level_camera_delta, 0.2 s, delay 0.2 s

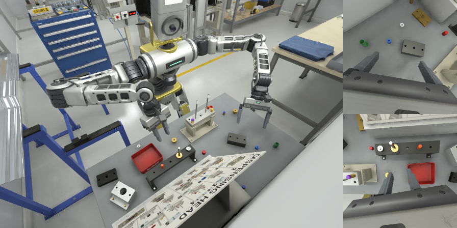R -61 557 401, 22 95 -21, -70 1 -71, 36. L 359 630 509, -18 82 -55, -95 0 31, 109. Base. Camera 714, -3 73 68, 100 5 0

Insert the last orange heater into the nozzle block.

R479519417502494504500 L500500500500500500500
